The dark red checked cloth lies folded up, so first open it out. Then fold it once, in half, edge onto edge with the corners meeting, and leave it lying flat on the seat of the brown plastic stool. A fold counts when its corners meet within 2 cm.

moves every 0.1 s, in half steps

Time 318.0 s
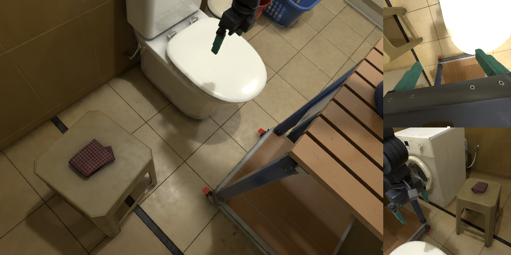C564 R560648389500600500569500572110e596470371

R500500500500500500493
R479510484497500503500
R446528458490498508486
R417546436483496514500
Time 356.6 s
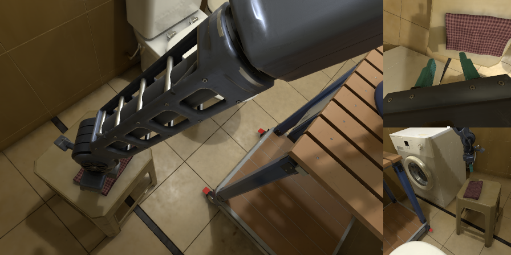C564 R476675284488599491516510598050e558517299

R500500500
hold
hold
hold
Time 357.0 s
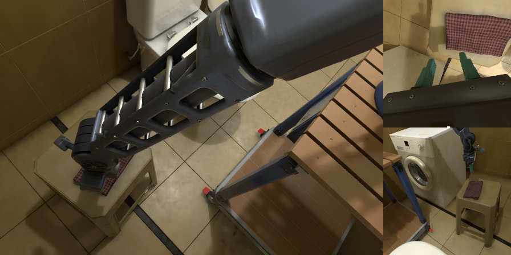C564 R476675284488599491516511598050e558517299

hold
hold
hold
hold
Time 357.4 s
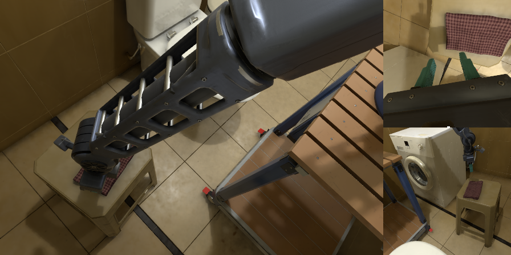C564 R476675284488599491516511598050e558517299

done
